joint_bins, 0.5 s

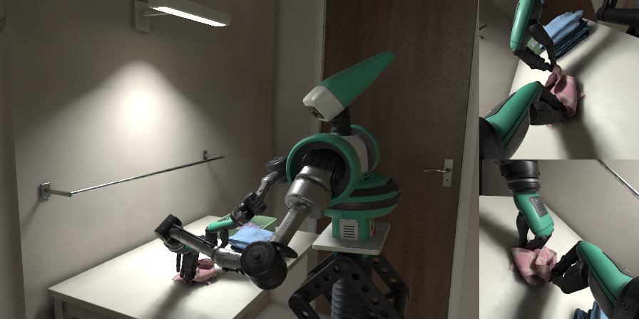R joints 76 10 -101 107 22 -81 97, 404 131 887, 14 8 -99, 97 19 16, 0, tips 15 33 124, 22 46 124, 5 45 124, -13 47 122, -28 49 109. L joints 18 43 -15 97 81 -83 -72, 433 232 842, 5 -4 -100, -5 100 -4, 0, tips 16 -38 126, 22 -52 126, 3 -50 127, -13 -47 122, -27 -49 109. Torso joints 294. Base. Camera -242 1321 1414, 42 -90 -15, -91 -42 1

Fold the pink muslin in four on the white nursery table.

128 128 128 128 128 128 128 0 128 128 128 128 128 128 128 128 128 128 128 128 128 128 128 130 133 133 135 132 124 137 0 128 128 128 128 128 128 128 128 128 128 128 128 128 128 128 128 128 128 128
